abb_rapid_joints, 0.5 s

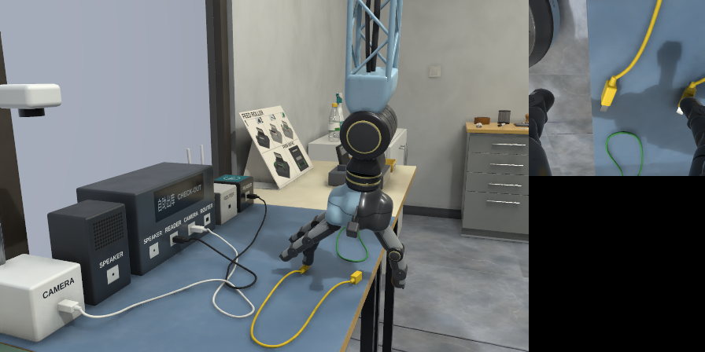R joints -4 51 -16 129 12 -4 -2, 527 -148 28, 5 -23 -97, 96 -25 11, 150, tips 0 -87 176, 30 125 157, 0 87 177, -30 125 157. Torso joints 604. Camera 603 678 382, 11 -97 -21, -99 -11 -1
MoveAbsJ [-4.3,50.9,-16.0,129.4,12.0,-3.7,-2.4], vmax, fine, tool0;
g_MoveTo 150.1;
Set_thumb [0.0,-86.5,175.8];
Set_index [30.3,124.5,157.1];
Set_middle [0.0,86.9,177.3];
Set_ring [-30.3,124.9,156.7];
Set_torso [603.8];

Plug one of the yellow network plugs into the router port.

MoveAbsJ [-4.1,51.4,-15.7,129.7,12.0,-3.8,-2.4], vmax, fine, tool0;
g_MoveTo 142.0;
Set_thumb [0.0,-85.9,176.3];
Set_index [30.3,125.0,156.7];
Set_middle [0.0,80.5,179.1];
Set_ring [-30.3,124.8,156.9];
